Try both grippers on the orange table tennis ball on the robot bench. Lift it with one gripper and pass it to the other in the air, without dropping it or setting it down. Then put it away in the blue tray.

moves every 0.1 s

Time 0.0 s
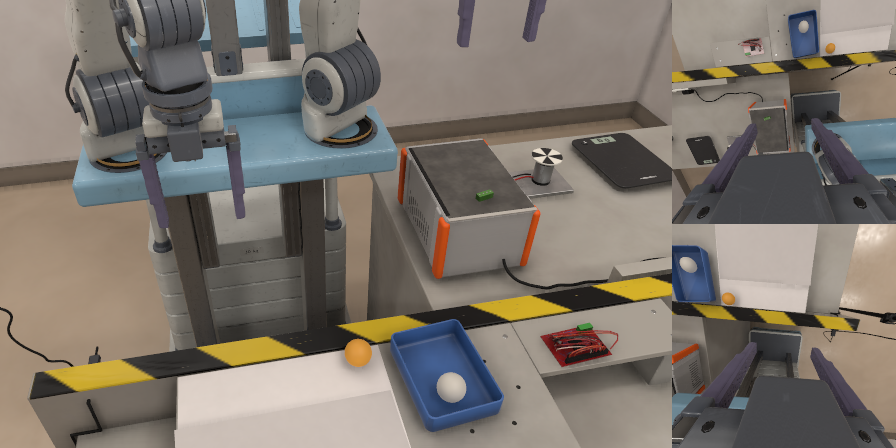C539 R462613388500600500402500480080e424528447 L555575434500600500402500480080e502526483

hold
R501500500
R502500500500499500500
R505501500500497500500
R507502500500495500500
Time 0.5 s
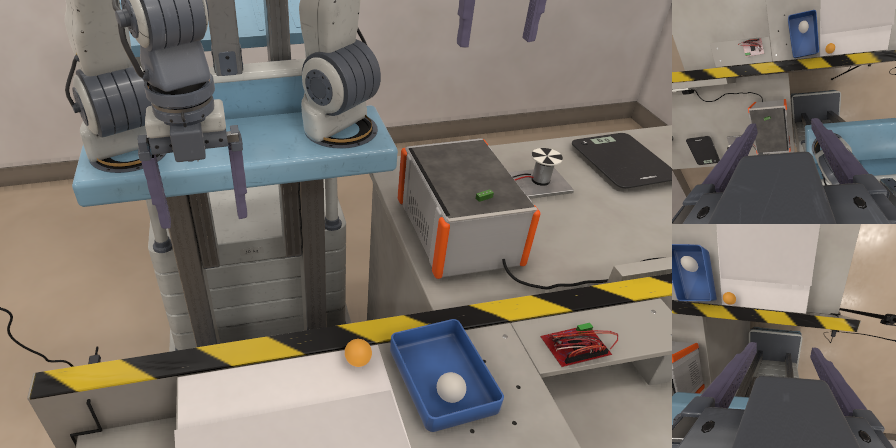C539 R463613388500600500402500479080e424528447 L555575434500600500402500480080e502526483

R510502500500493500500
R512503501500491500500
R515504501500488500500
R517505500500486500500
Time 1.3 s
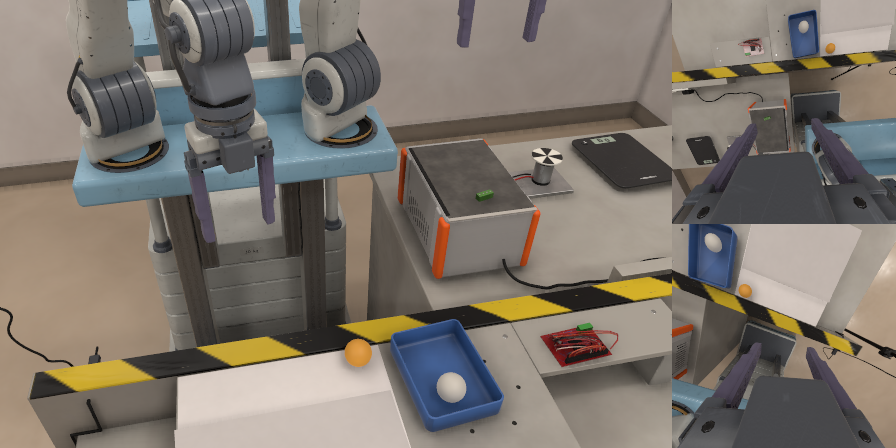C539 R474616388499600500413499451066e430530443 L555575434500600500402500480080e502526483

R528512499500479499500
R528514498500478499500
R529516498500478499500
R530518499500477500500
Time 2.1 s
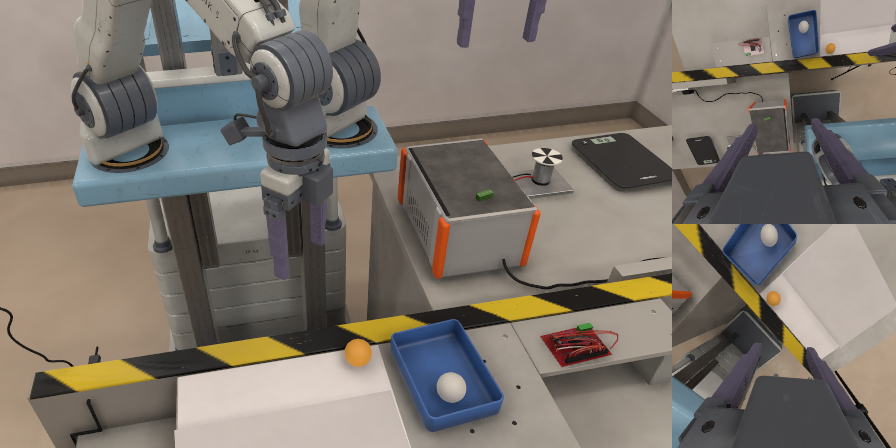C539 R492628386499600500447500415066e443537434 L555575434500600500402500480080e502526483

R527526498500476499500
R526526499500476499500
R524528500500477499500
R522529500500478500500
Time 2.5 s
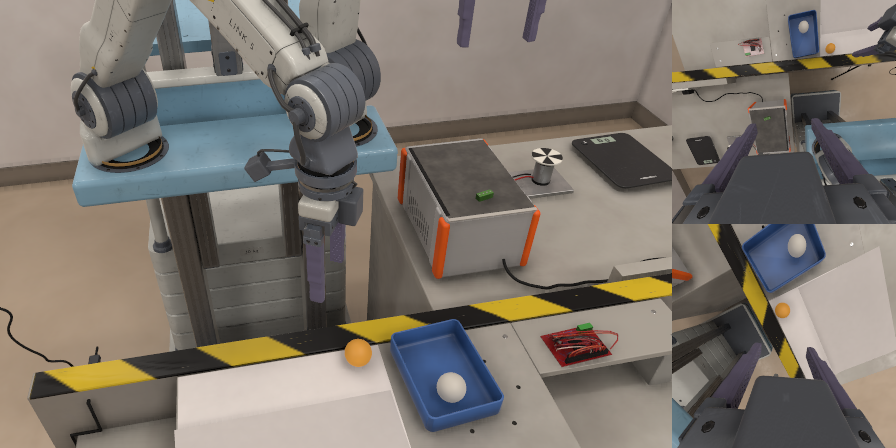C539 R501637386500600500471500404066e450542430 L555575434500600500402500480080e502526483

R518529500500479500500
R516528499500479500500
R513527498500480499500
R511527498500481499500
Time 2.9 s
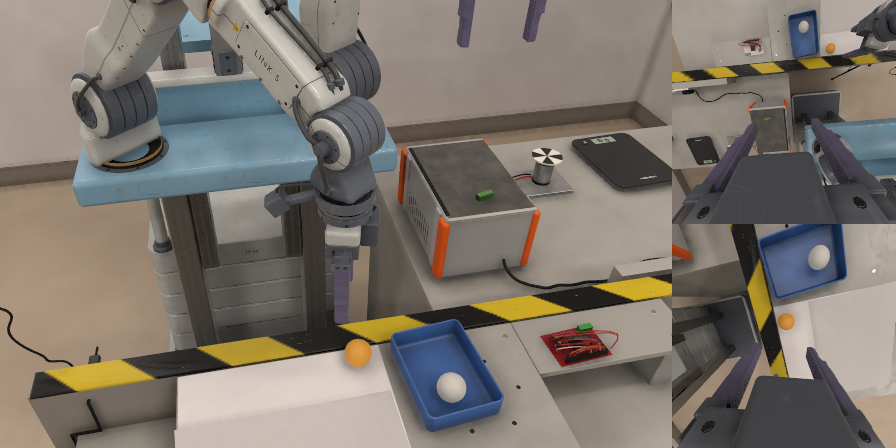C539 R506646385500600500493500400066e456547427 L555575434500600500402500480080e502526483

R510526498499483499500
R509525498499484500500
R508524498500486500500
R507521498500488500500
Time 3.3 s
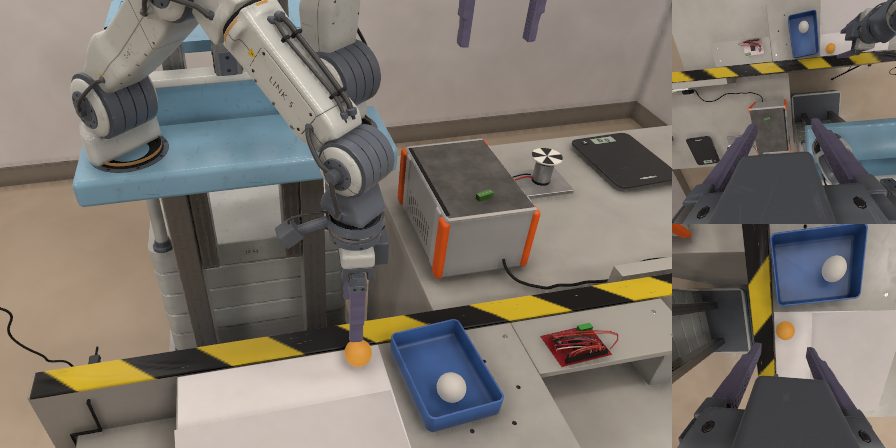C539 R508654384500600500511500401066e460551424 L555575434500600500402500480080e502526483

R506519500500491500500
R504517501500493500500
R503515501500495500500
R502513500
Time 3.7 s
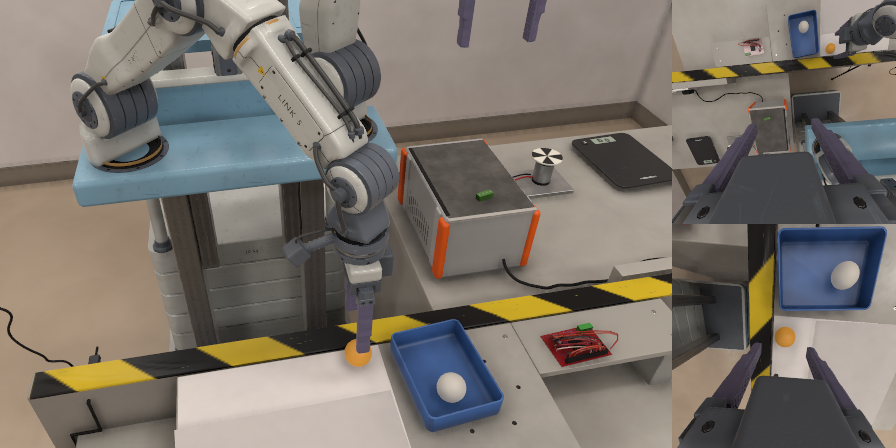C539 R510659384500600500518500402066e462555423 L555575434500600500402500480080e502526483

R501510499500498500500
R501506499
hold
R500502500
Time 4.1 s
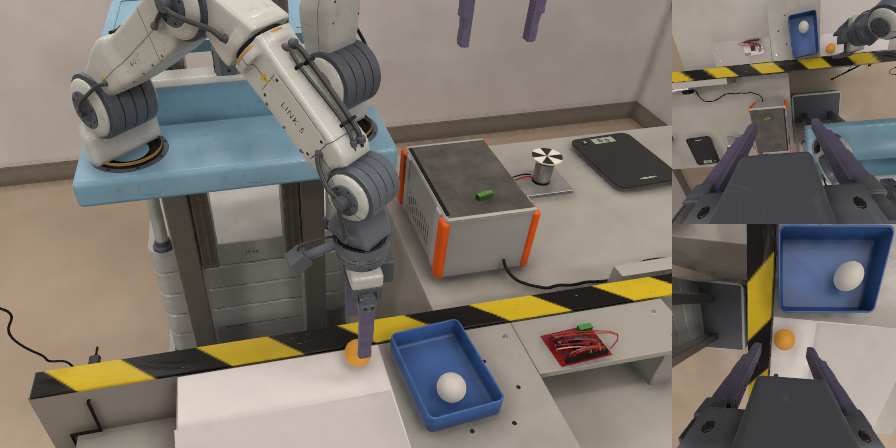C539 R510661384500600500520500402066e463556422 L555575434500600500402500480080e502526483

hold
hold
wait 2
R500501500
R500503501
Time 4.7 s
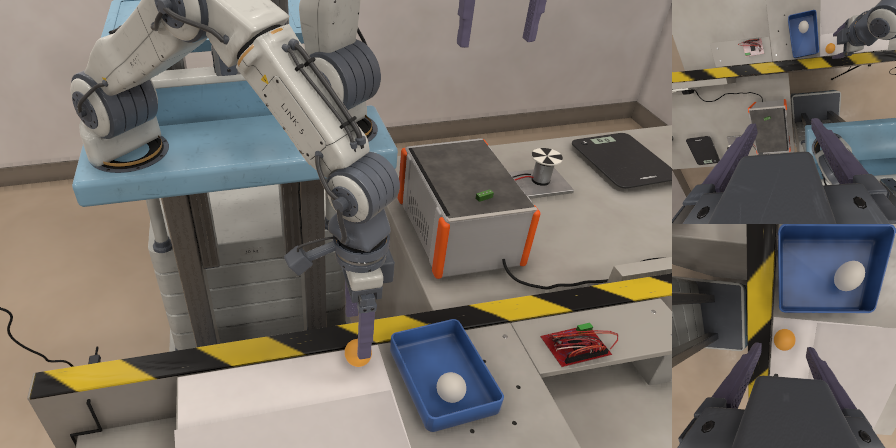C539 R510662384500600500520500402066e464556422 L555575434500600500402500480080e502526483

R500507501
R500511500
R501515499
R502517499500500499500
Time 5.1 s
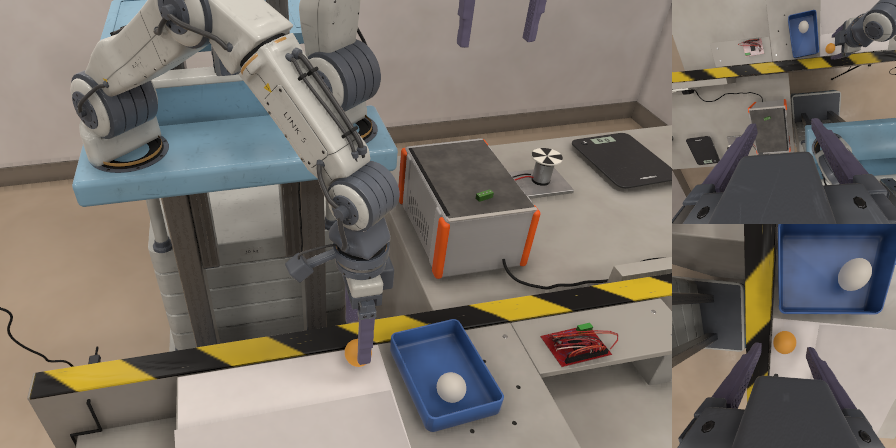C539 R510665384500600500520500402066e464558421 L555575434500600500402500480080e502526483

R502518499
R501518499
R501517499
R500516499
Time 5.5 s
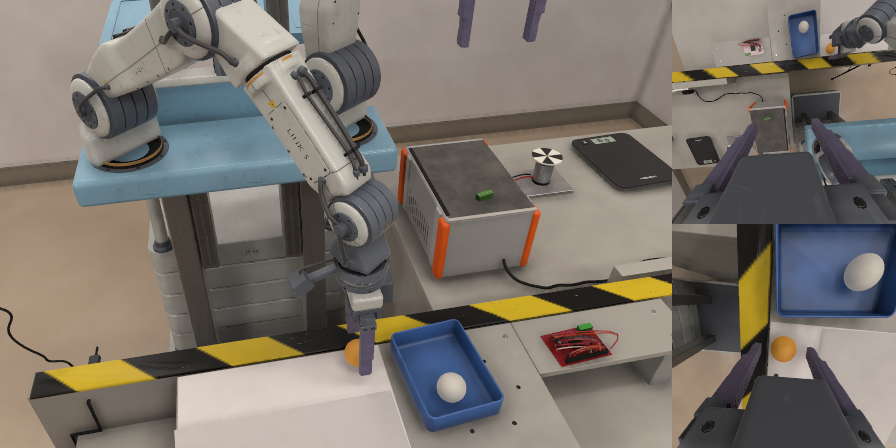C539 R511671384500600500520500402066e466561420 L555575434500600500402500480080e502526483

R501513499
R501509499
hold
R500503500
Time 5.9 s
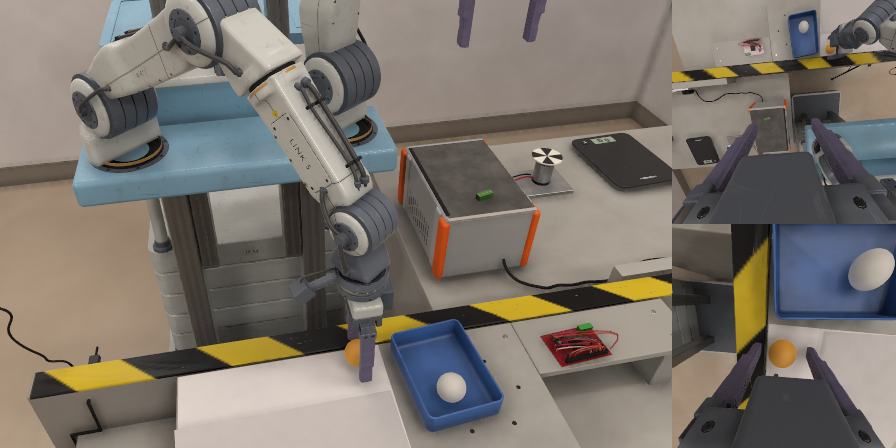C539 R511674384501600500520500402066e467563419 L555575434500600500402500480080e502526483

hold
R500501500500500500497
R500500500500500500496
hold
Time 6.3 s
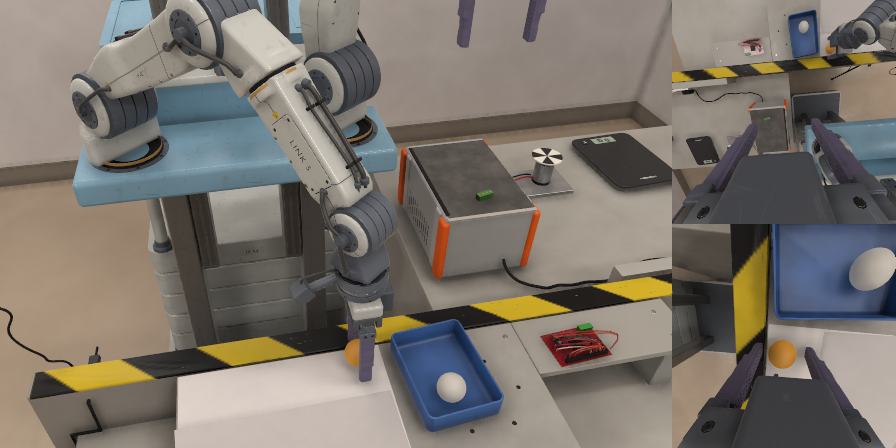C539 R511674384501600500520500402062e467563419 L555575434500600500402500480080e502526483

R500499500500500500497
hold
R500500500500500500497
R500500500
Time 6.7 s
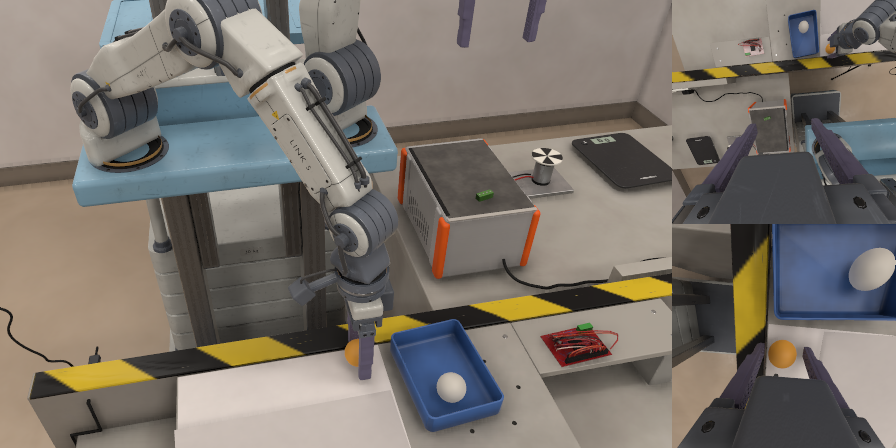C539 R511674384501600500520500402056e467563419 L555575434500600500402500480080e502526483

R500500500500500500497
hold
R500500500500500500497
hold
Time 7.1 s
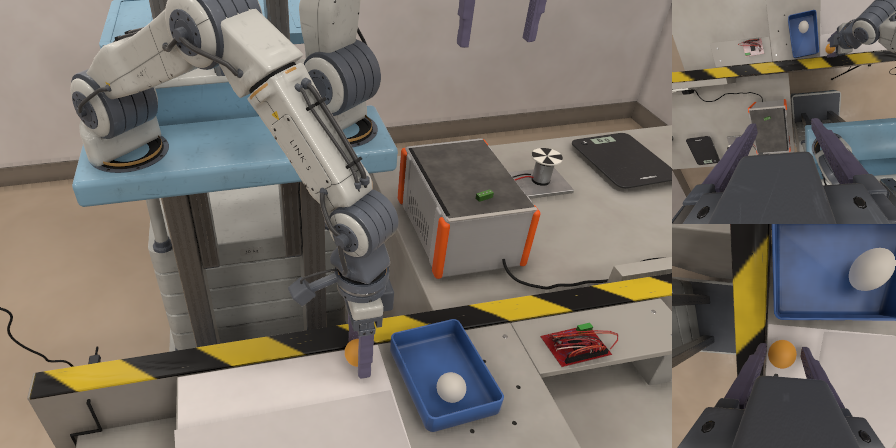C539 R511674384501600500520500402050e467563419 L555575434500600500402500480080e502526483

R500500500500500500497
hold
R500500500500500500497
hold
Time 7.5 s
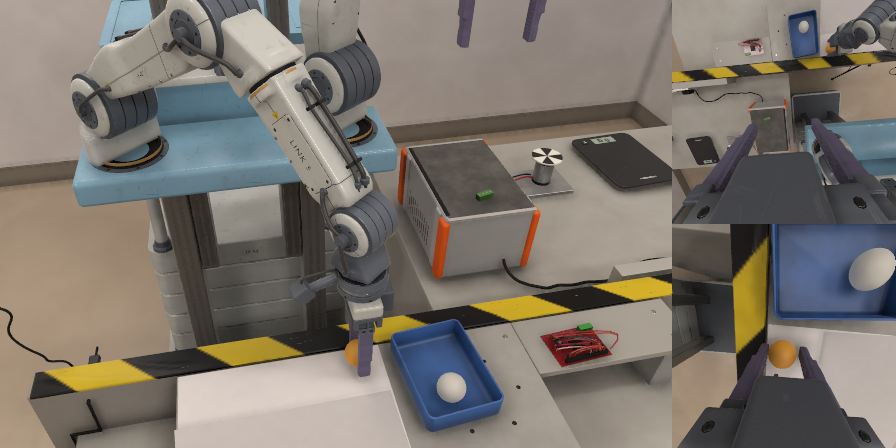C539 R511674384501600500520500402044e467563419 L555575434500600500402500480080e502526483

R500500500500500500497
hold
R500500500500500500497
hold
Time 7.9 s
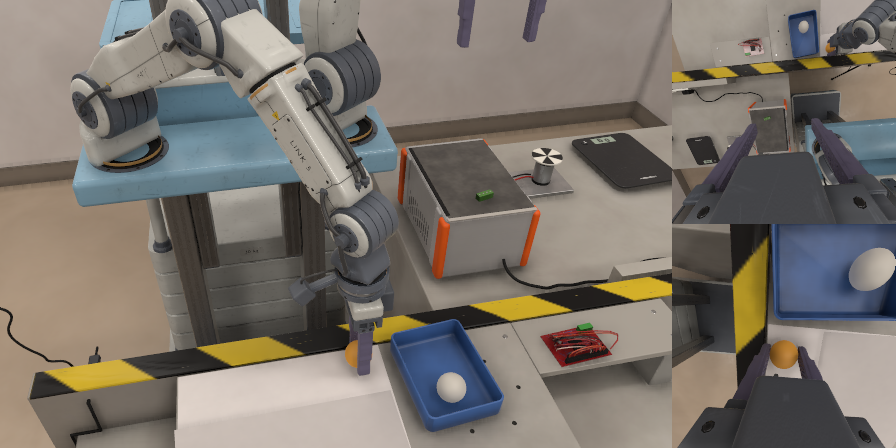C539 R511674384501600500520500402039e467563419 L555575434500600500402500480080e502526483

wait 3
R499498501 L500500499
R499495501 L500501498500500501500
R500492501 L500501495499500502500
R500488500 L501501492499500504500
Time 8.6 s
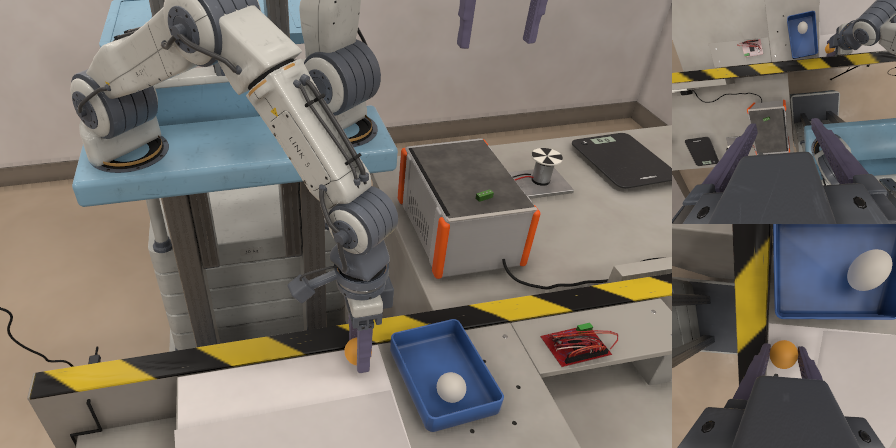C539 R511673384501600500520500402039e467562419 L555575433499600500402499480080e503526482

R500485500500500499500 L500502488499500505500
R500481499500500498500 L500504486499500507500
R499478498501500497500 L499506483498500508500
R499477498501500495500 L498508480498500509500
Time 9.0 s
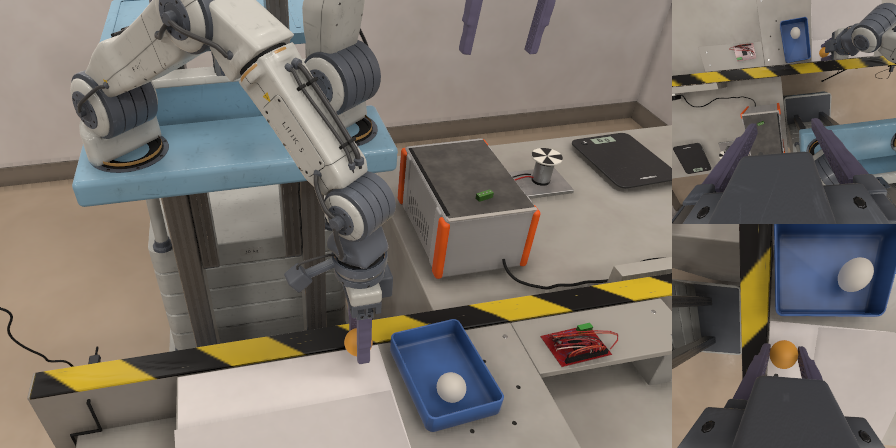C539 R511667383503600500520500402039e465559420 L555577428491600498402491480080e507526479

R499475497502500493500 L498510476498500509500
R498475498502500491500 L497512474498500510497
R499474497502500489500 L495515472497500511500
R499473498503500487500 L493517471497500512497
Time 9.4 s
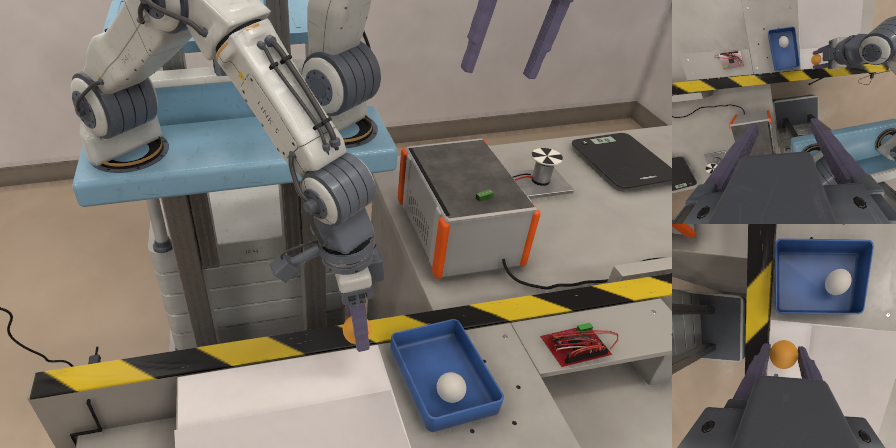C539 R510659383513599502520499402039e459553421 L553581420480598496404480481074e513527473

R499473498503500486500 L490519470497500513500
R498474497504500485500 L488520469497500513497
R497476497504500484500 L486522469496500513500
R497477497504500483500 L484524469496500513497
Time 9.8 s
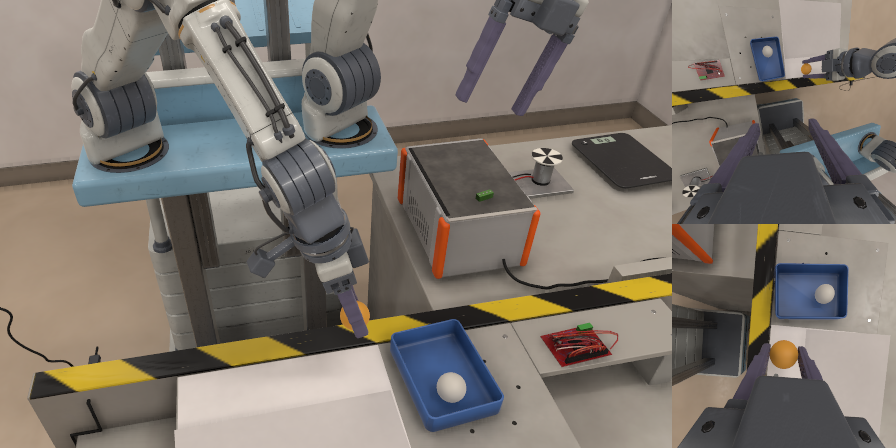C539 R510651382530595506520500402039e452547422 L549587410466594493408466482068e518529467

R497479497504500483500 L482527468497500513500
R497479496504500483500 L481529468497500513497
R497481496504500483500 L479530469497499513500
R497482496504500483500 L478530470497499513500
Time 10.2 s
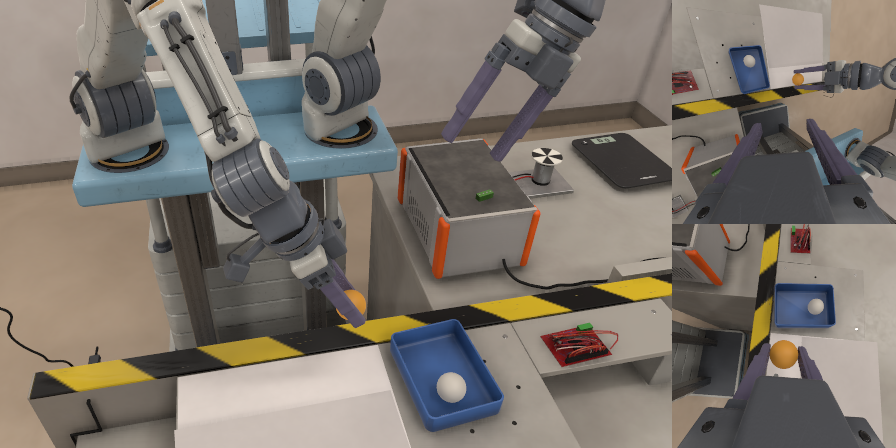C539 R509644381547588509520500402039e445544422 L543597400453588491414452483065e523531460

R498484496503501484500 L477530471497500513500
R498486497503500485500 L475530472497500512500
R498488498503500486500 L474529474497500511500
R498490498503500487500 L474529476497499511500
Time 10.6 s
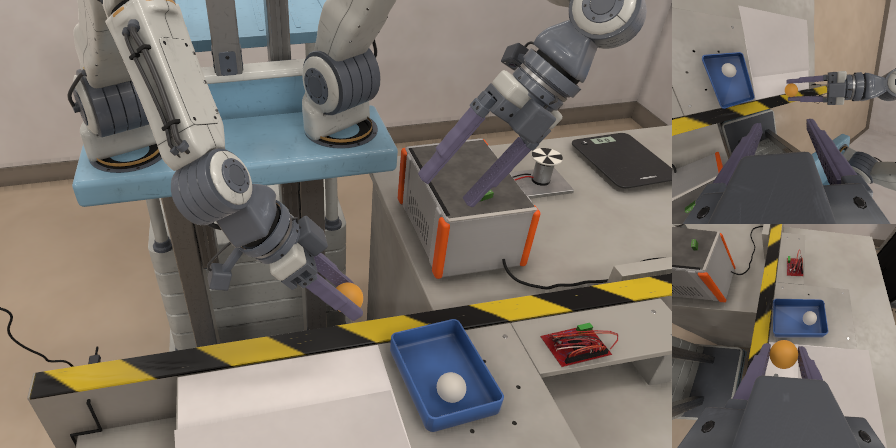C539 R508640380561579512519500402039e440543420 L535606392442580489421441484065e527534454

R499492499503500489500 L474529479497500510500
R499494499502500491500 L475530482498500509500
R499495500501500493500 L475528484498500507500
R499497501501500495500 L477526486498499506500
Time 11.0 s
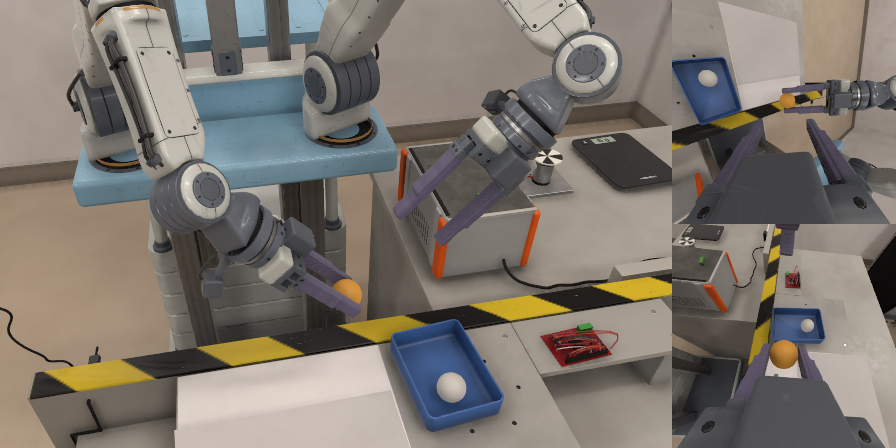C539 R508638380568572513519500402039e438543419 L527615386434574487427433485065e529537448

R500498501 L477524489499500505500
L479522491499500504500
R500499500 L481521492
L483518494
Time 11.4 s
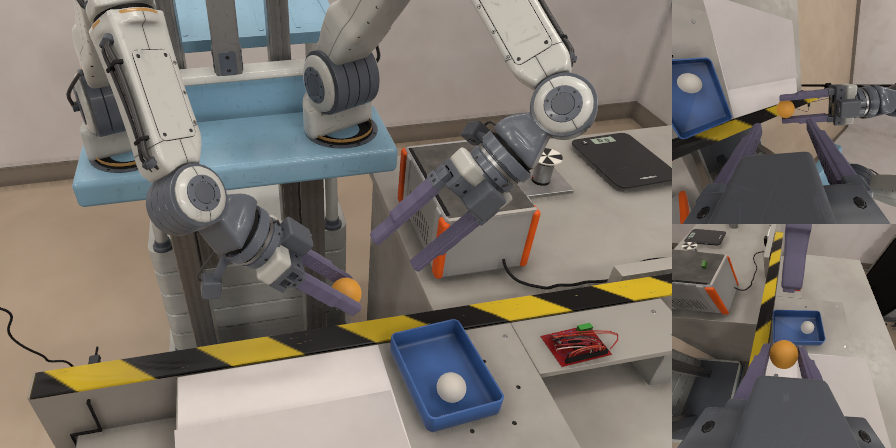C539 R508638380569571514519500402039e438543419 L520623383431571487430430486065e529539444

L486515495
L488512495
L491508497
L493505498
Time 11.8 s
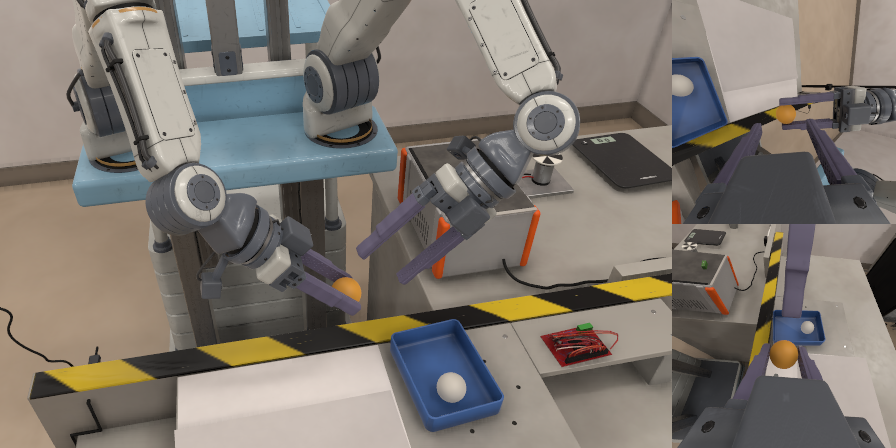C539 R508638380569571514519500402039e438543419 L516626382431571487430430486065e529540442

hold
hold
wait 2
L499501500
L497503500
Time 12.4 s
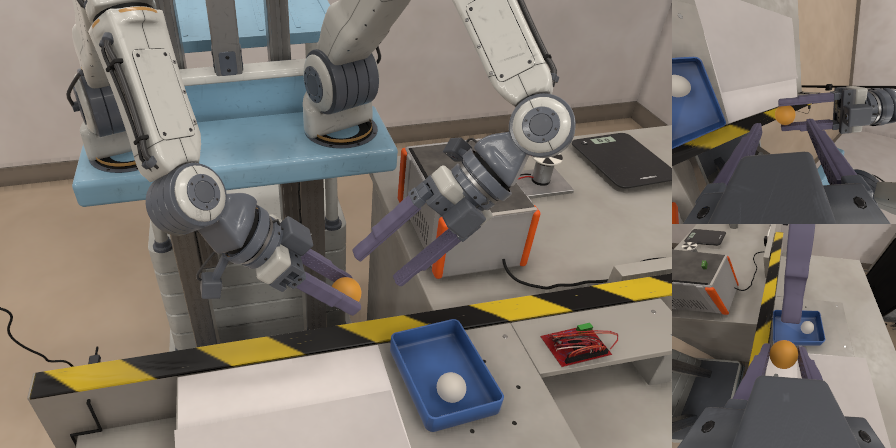C539 R508638380569571514519500402039e438543419 L515627382431571486430430486065e528540441

L494505500
L491507499
L488509499
L486511498
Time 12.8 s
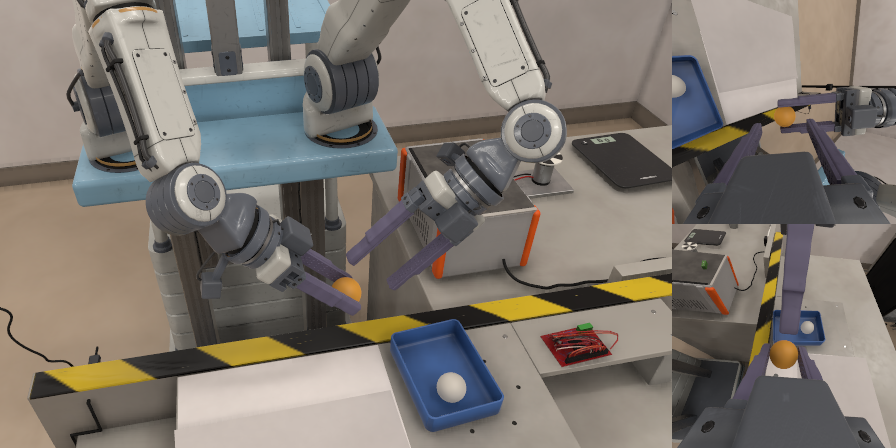C539 R508638380569571514519500402039e438543419 L513629381431571486430430486065e528540441

L485513498
L484513498
L485513498
L485513498
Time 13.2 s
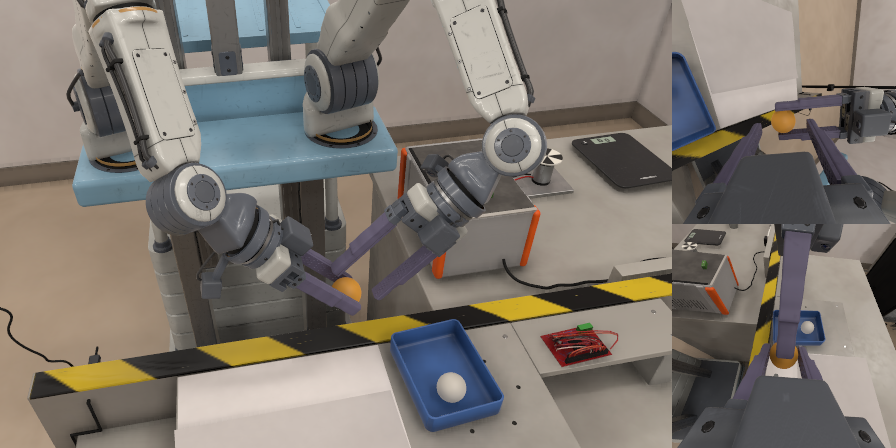C539 R508638380569571514519500402039e438543419 L508633381431571486430430486065e526541439

L486513497
L488512498
L490509499
L493506499
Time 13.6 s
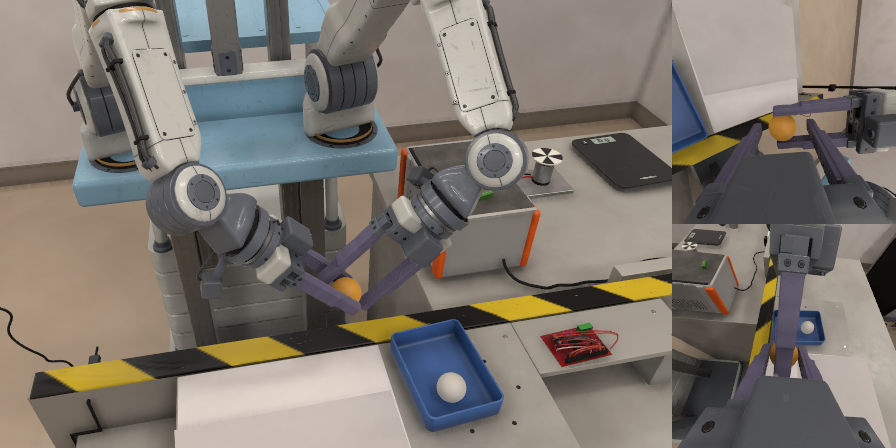C539 R508638380569571514519500402039e438543419 L504637380431571487430430486065e525542437

hold
hold
L499501500
hold
hold
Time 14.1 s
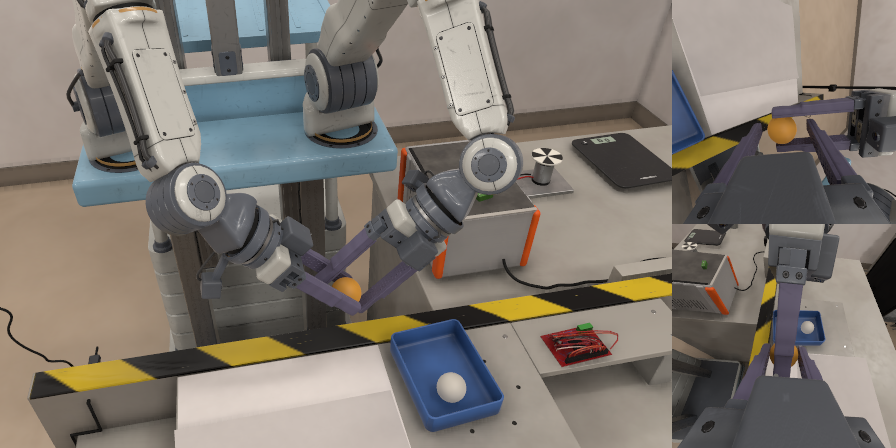C539 R508638380569571514519500402039e438543419 L503638380431571486430430486065e525542436

hold
L500501499500500500497
L500501498500500500496
L500501498
L500501499500500500497
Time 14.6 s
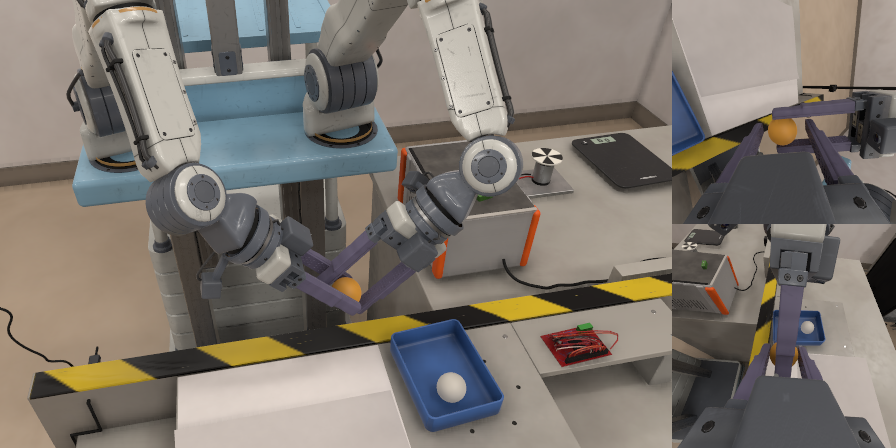C539 R508638380569571514519500402039e438543419 L503638380431571486430430486061e525542436

hold
L500500500500500500497
hold
L500500500500500500497
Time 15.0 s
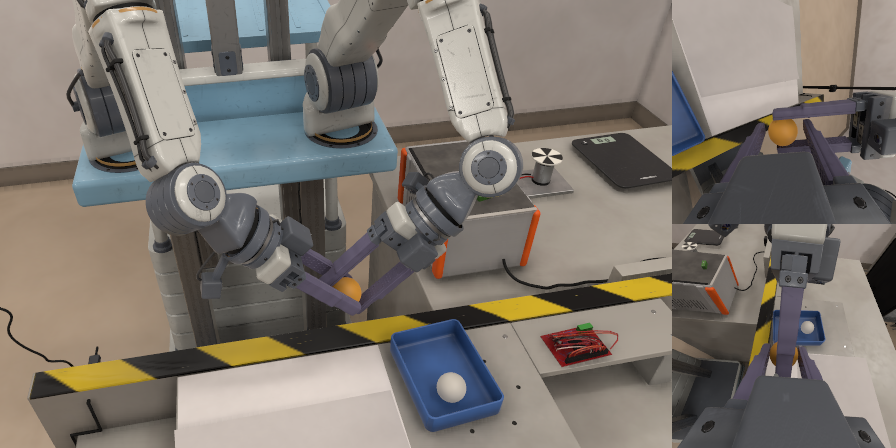C539 R508638380569571514519500402039e438543419 L503638380431571486430430486055e525542436

hold
L500500500500500500497
hold
L500500500500500500497
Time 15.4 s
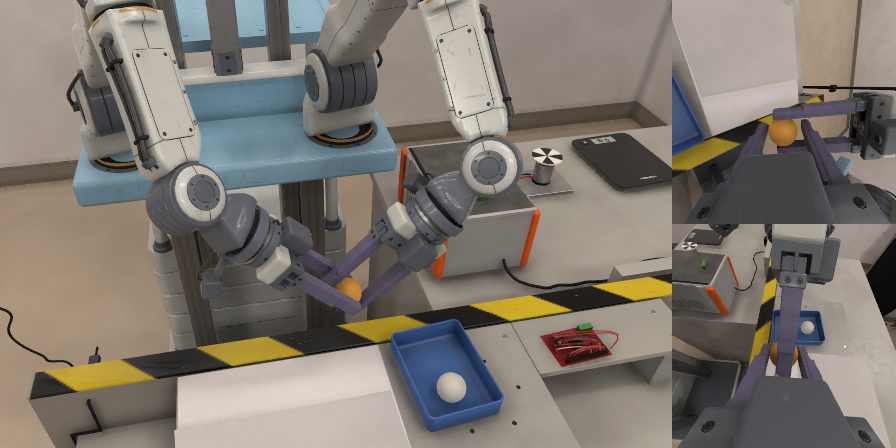C539 R508638380569571514519500402039e438543419 L503638380431571486430430486049e525542436

hold
L500500500500500500497
hold
L500500500500500500497
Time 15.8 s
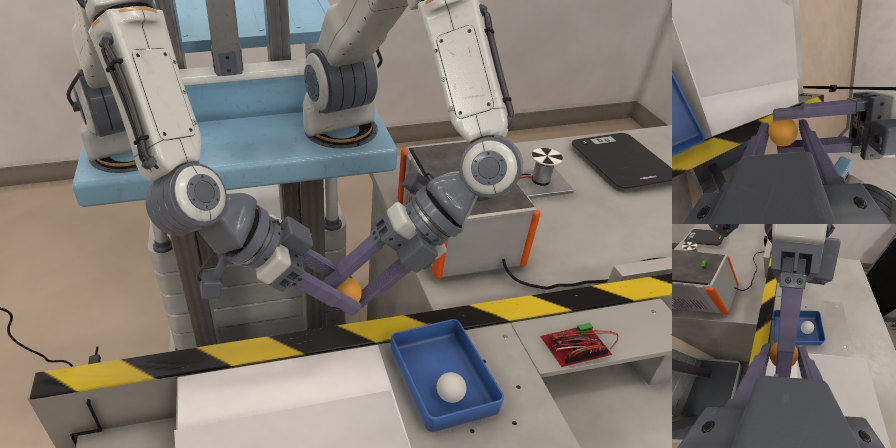C539 R508638380569571514519500402039e438543419 L503638379431571486430430486043e525542436

hold
L499499500500500500497
hold
hold
hold
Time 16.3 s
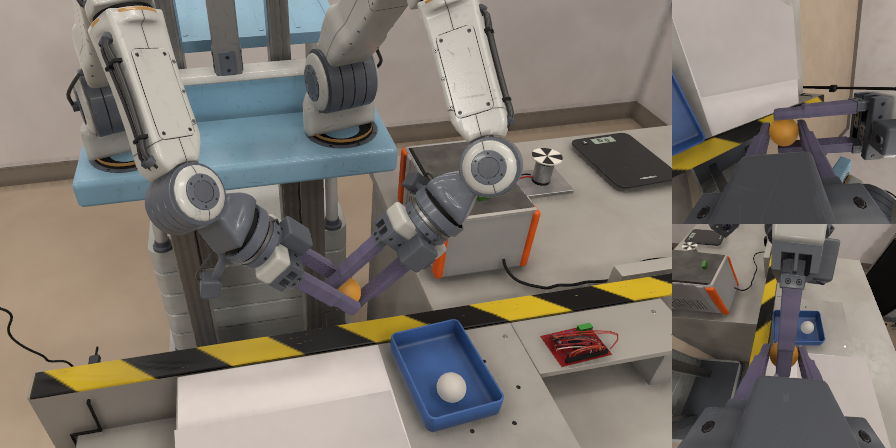C539 R507637380569571514519500402039e438543419 L503638379431571486430430486039e525542436

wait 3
R501501500500500500540
R501501500500500500540
R501501500500500500535 L500500500
R500500500
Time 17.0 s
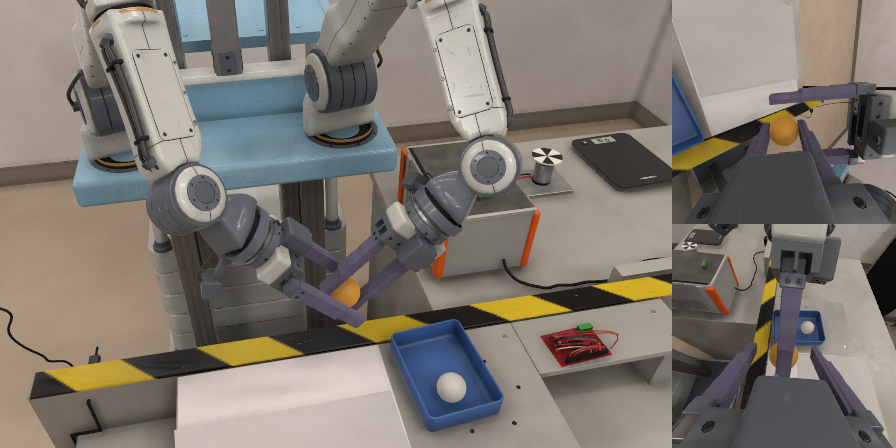C539 R508638380569571514519500402079e438543419 L503638379431571486430430486039e525542436

hold
R498498500
R496495499
R491491497
R486486496
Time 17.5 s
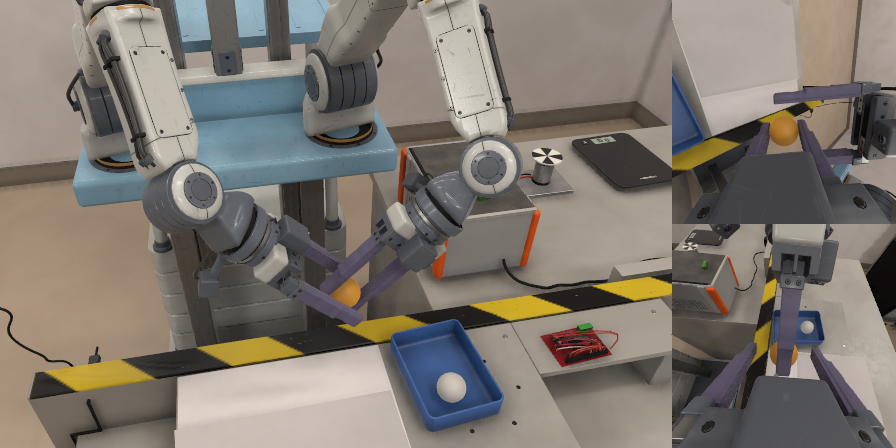C539 R507637380569571514519500402080e437542419 L503638379431571486430430486039e525542436

R480482496
R477479496
R474477494
R472476493500500500500
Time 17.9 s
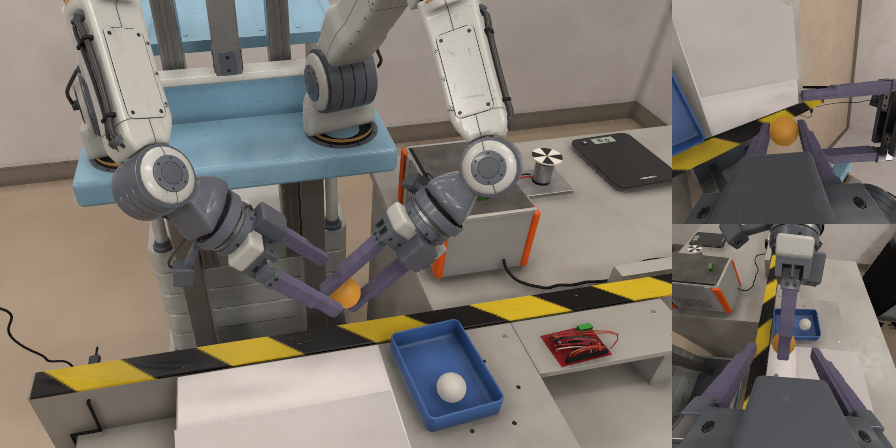C539 R500630378569571513519500402080e432539422 L503638379431571486430430486039e525542436

R470476492
R470477492
R470479493
R470480493
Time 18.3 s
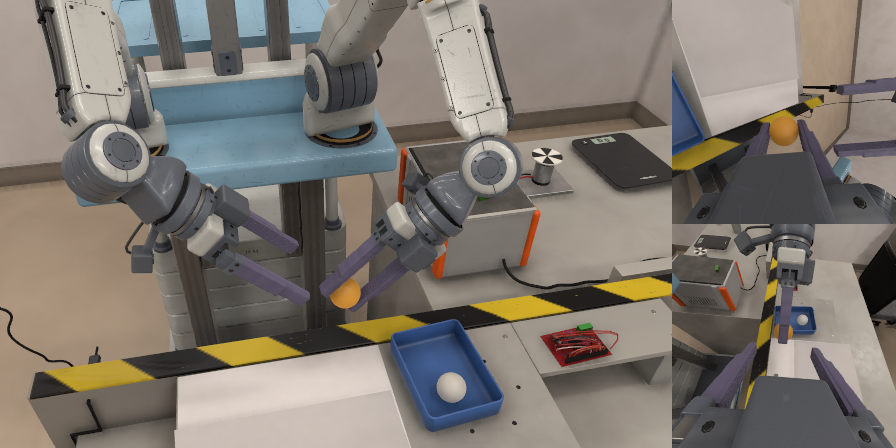C539 R490623376570571513519500402080e427536425 L503638379431571486430430486039e525542436

R472483494
R474485495
R477489496
R480492497
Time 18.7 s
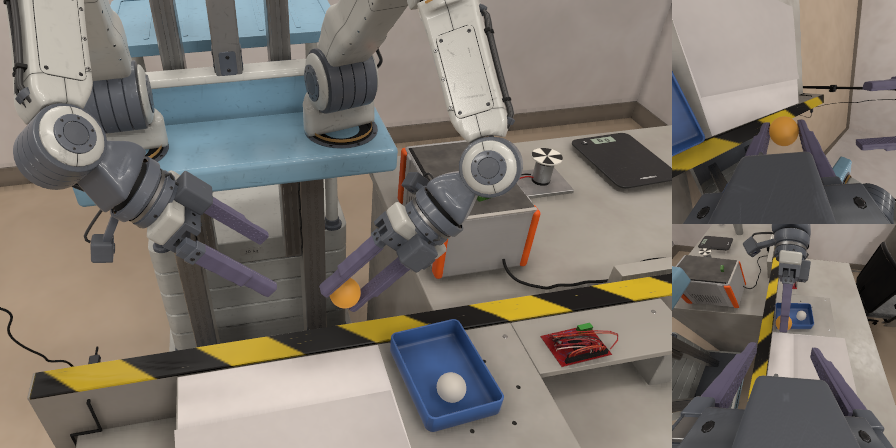C539 R482618375570571513519500402080e423535427 L503638379431571486430430486039e525542436

R484495498
R489497499
R493498499
hold
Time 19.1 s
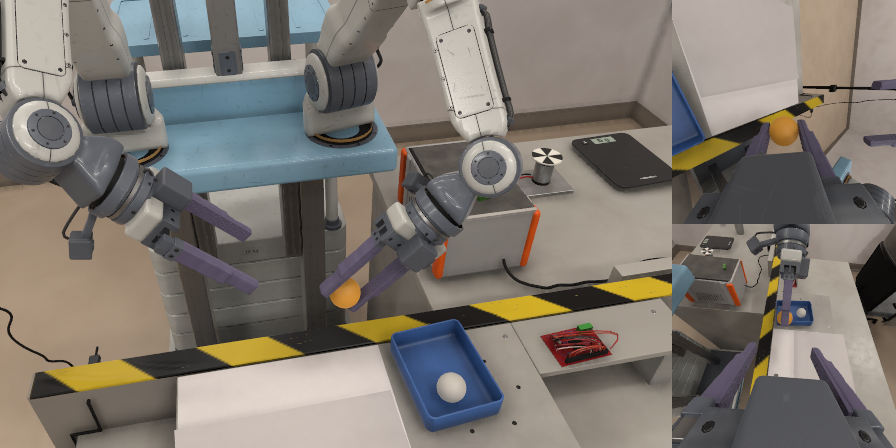C539 R477617374570571513519500402080e421534427 L503638379431571486430430486039e525542436

hold
hold
L502500500
L504500500500499498500
L508501501501499496500
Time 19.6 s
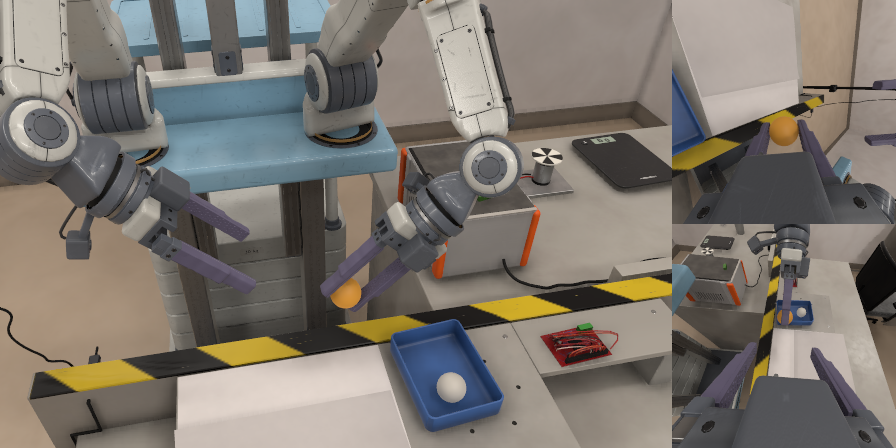C539 R477616374569571513519500402080e421534427 L503638379431571486430430486039e525542436

L511501502502499493500
L516502503502499491500
L520502504503499489500
L524502504503499487500
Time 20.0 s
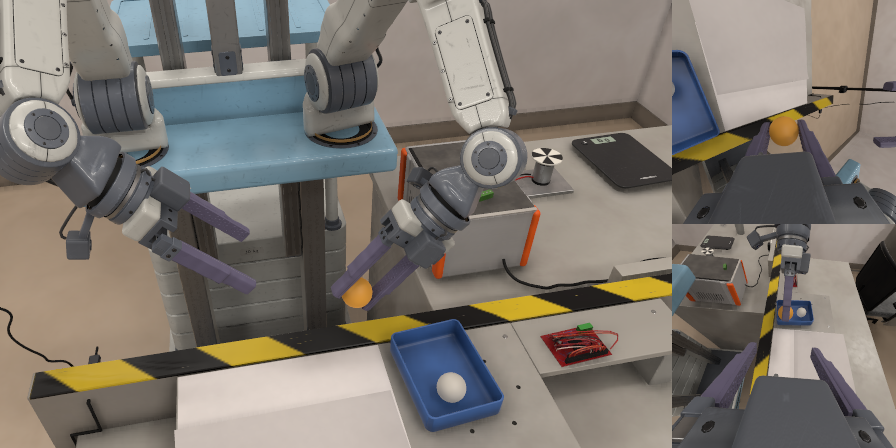C539 R477616374569571513519500402080e421534427 L508639380438577487424437484039e524541438

L526502504504498486500
L528504503504498484500
L529505503504498483500
L530507503505498482500
